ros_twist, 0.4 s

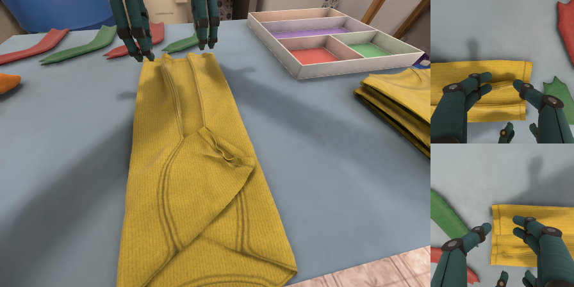R 593 -69 60, -1 0 -100, -99 -12 1, 36, tips 0 -27 146, 12 26 147, -12 26 147. L 552 58 64, -2 0 -100, 100 -10 -2, 36, tips 0 27 146, 12 -26 147, -12 -26 147. Base. Head -11 54. Camera 179 -14 208, 57 -12 -81, -20 -98 0

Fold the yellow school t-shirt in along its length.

right_twist: {linear: {x: -0.003, y: -0.003, z: -0.007}, angular: {x: 0.00, y: 0.02, z: -0.27}}
right_gripper: {position: 0.036}
right_thumb: {thumb_x: 0.000, thumb_y: 0.000, thumb_z: 0.000}
right_index: {index_x: 0.000, index_y: 0.000, index_z: 0.000}
right_middle: {middle_x: 0.000, middle_y: 0.000, middle_z: 0.000}
left_twist: {linear: {x: 0.088, y: -0.002, z: -0.015}, angular: {x: 0.00, y: -0.01, z: 0.20}}
left_gripper: {position: 0.036}
left_thumb: {thumb_x: 0.000, thumb_y: 0.000, thumb_z: 0.000}
left_index: {index_x: 0.000, index_y: 0.000, index_z: 0.000}
left_middle: {middle_x: 0.000, middle_y: 0.000, middle_z: 0.000}
cmd_vel: {linear: {x: 0.000, y: 0.000}, angular: {z: 0.000}}
head: {pan: 0.00, tilt: 0.00}
